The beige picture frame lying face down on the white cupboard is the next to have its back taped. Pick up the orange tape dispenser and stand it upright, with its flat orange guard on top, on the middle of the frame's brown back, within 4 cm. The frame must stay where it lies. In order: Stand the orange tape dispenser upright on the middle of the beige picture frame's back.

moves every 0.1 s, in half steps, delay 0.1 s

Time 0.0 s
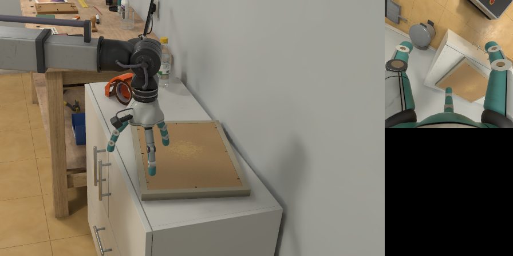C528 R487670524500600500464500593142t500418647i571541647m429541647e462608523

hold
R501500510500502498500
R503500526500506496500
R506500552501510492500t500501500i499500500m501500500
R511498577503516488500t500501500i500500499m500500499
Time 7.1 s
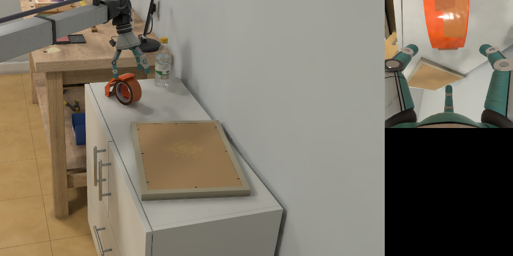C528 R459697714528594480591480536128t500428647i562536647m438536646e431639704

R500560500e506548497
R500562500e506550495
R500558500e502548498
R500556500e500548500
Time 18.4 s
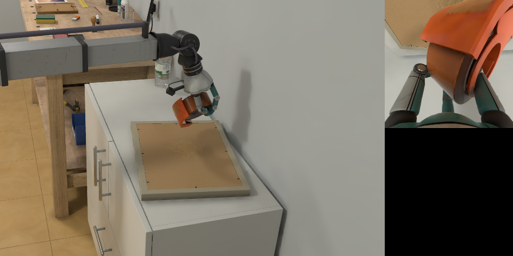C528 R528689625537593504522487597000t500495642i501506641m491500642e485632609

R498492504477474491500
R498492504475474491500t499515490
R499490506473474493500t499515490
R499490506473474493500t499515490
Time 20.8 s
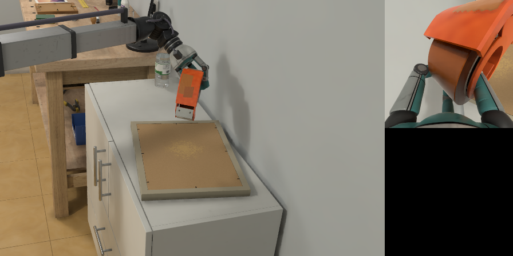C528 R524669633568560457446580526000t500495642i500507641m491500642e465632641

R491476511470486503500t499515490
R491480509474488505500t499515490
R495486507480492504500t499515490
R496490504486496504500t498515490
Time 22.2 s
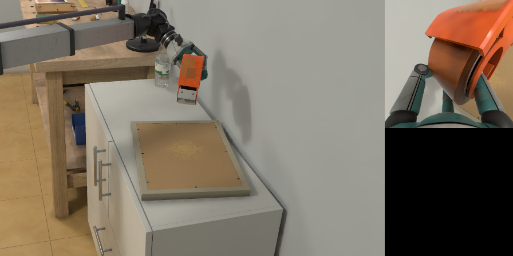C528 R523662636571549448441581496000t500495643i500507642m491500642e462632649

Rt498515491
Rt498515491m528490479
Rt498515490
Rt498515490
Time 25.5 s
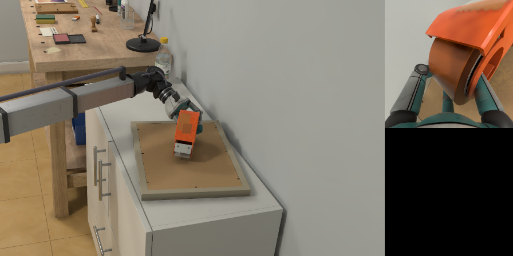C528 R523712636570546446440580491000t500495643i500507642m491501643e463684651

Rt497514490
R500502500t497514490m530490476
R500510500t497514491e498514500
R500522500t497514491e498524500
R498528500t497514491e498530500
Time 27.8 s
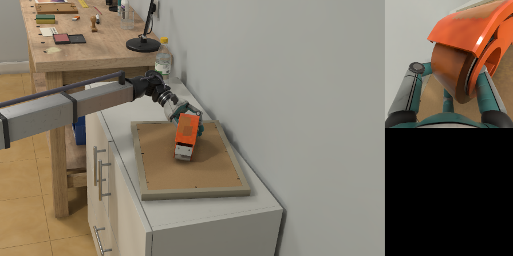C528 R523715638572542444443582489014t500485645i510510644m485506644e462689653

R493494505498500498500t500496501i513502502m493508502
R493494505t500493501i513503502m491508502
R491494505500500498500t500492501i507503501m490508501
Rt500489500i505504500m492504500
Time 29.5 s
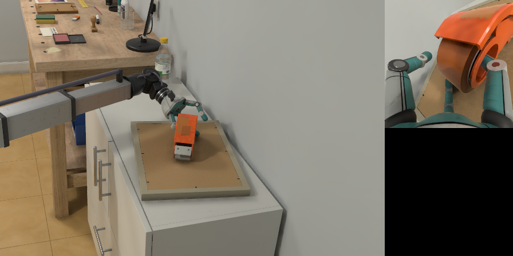C528 R520713641572540444445583488075t500454646i539523647m460523647e459688657

R490496503498500498500t500490500i509505500m491505500
R490494503
R488494503498500498500
R486494502
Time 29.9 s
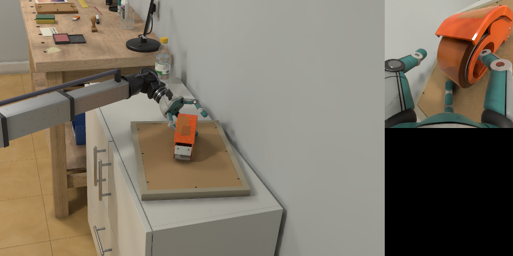C528 R519712642573538443446583486097t500443647i549528647m451528647e457689658

R484492502500500498500
R482494500500500498500
R480494500498500498500
R476496501498500498500
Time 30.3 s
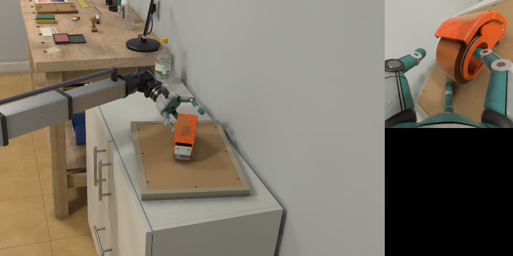C528 R516711643574537443447584486099t500442647i550529647m450529647e454688658

R472496501498500496500
R466496500
R462498500
R458498501
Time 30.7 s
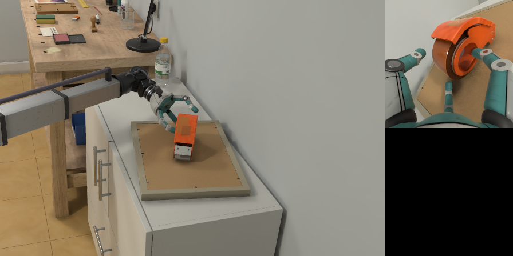C528 R510710643574535443449584485099t500442647i550529647m450529647e449689658

R456498503
R462498504
R470498503
R482500502
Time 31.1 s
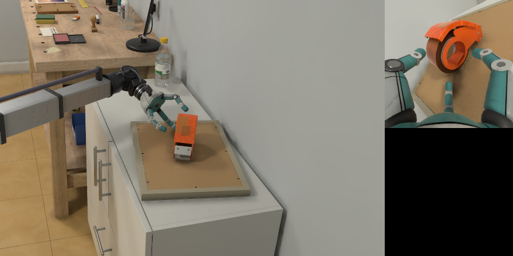C528 R502710643574534443449585484099t500442647i550529647m450529647e441689658

hold
hold
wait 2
R500498498
R500490498e500492500
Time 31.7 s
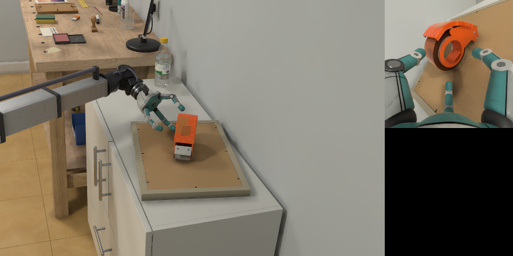C528 R499710643574535443448584485099t500442647i550529647m450529647e439688659

R500478500e500478500
R500462500e500464502
R500450500e500456502
R500440500e498452502
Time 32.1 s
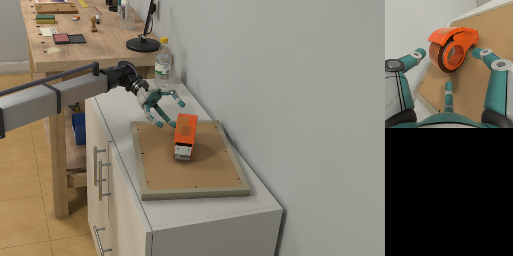C528 R499705643574535443449584485099t500442647i550529647m450529647e439685658

R500438500e498452502
R500442500e498452502
R500446500e500452500
R500446500e500452500
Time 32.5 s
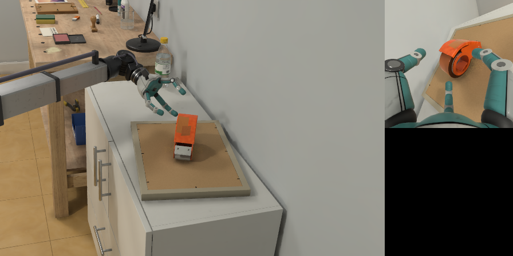C528 R499694643575533442450585484099t500442647i550529647m450529647e439675659

R500444500e500452500
R500446500e500452500
R500446500e500452500
R500446500e500452500
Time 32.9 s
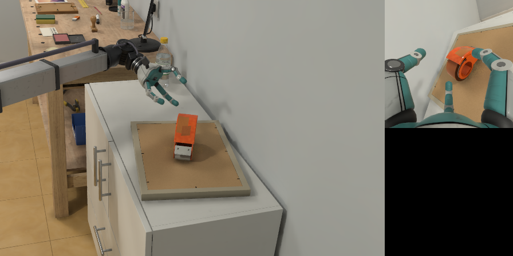C528 R499684643575533442450585484099t500442647i550529647m450529647e439665659

R500446498e500452500
R500446500e500452500
R500452500e502452500
R500462500e502456500
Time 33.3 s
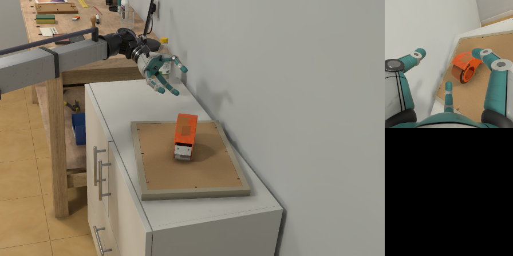C528 R499674643575533442450585484099t500442647i550529647m450529647e439655659

R500478498e502472498
hold
R500500500
hold
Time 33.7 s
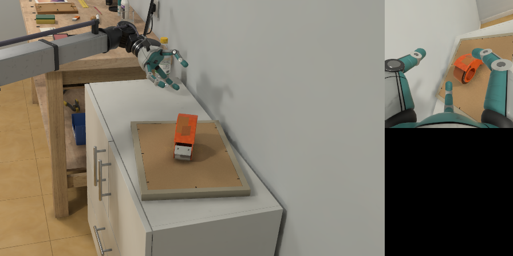C528 R499670643574535443448584485099t500442647i550529647m450529647e439648658

hold
hold
hold
hold
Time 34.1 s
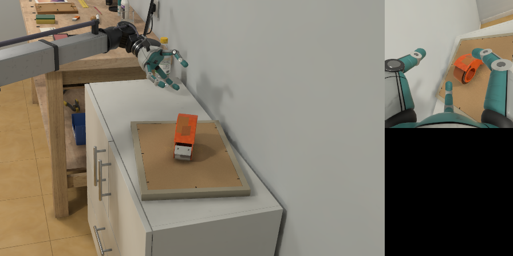C528 R499670643574535443449584485099t500442647i550529647m450529647e439649658

hold
hold
hold
hold
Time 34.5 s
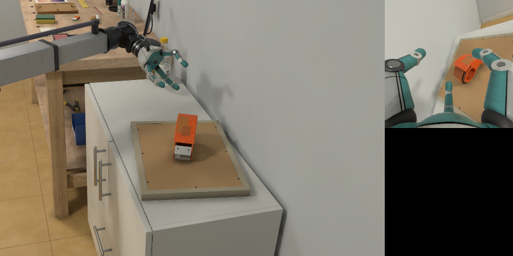C528 R499670643574535443449584485099t500442647i550529647m450529647e439649658

done
